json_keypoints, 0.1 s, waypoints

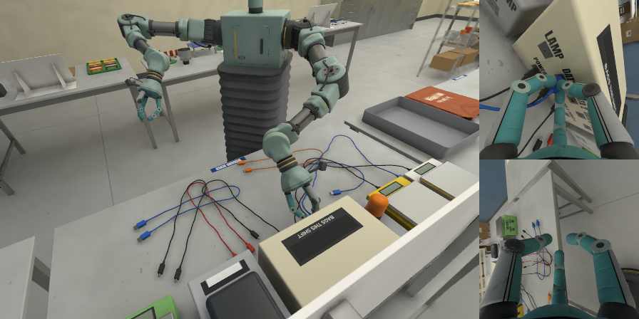R 502 -335 223, 74 0 -67, -67 0 -74, 27, tips 0 -21 146, 19 11 147, -18 11 147. L 711 372 111, 50 61 -62, 36 50 79, 6, tips 0 4 144, 13 -6 144, -13 -6 145. Base. Camera 1169 329 670, -72 -28 -63, -33 94 -4
{"right": {"points": [413.6, -334.9, 304.0, 518.2, -334.9, 240.7, 486.6, -335.0, 206.0], "thumb": [0.0, -21.4, 146.3], "index": [18.6, 10.8, 146.8], "middle": [-18.4, 10.9, 146.8]}, "left": {"points": [651.3, 298.7, 184.6, 715.4, 378.7, 120.9, 706.1, 365.7, 100.5], "thumb": [0.0, 3.7, 143.5], "index": [13.5, -5.9, 144.4], "middle": [-13.2, -6.2, 144.7]}, "base": [0.0, 0.0, 0.000]}

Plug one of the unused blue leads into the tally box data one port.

{"right": {"points": [413.2, -334.2, 304.4, 517.9, -334.2, 241.1, 486.4, -334.2, 206.4]}, "left": {"points": [647.5, 294.2, 187.0, 711.7, 374.4, 123.6, 702.1, 360.9, 102.5], "thumb": [0.0, 4.7, 143.5], "index": [13.5, -6.9, 144.4], "middle": [-13.2, -7.2, 144.7]}, "base": [-0.8, 0.5, -0.001]}
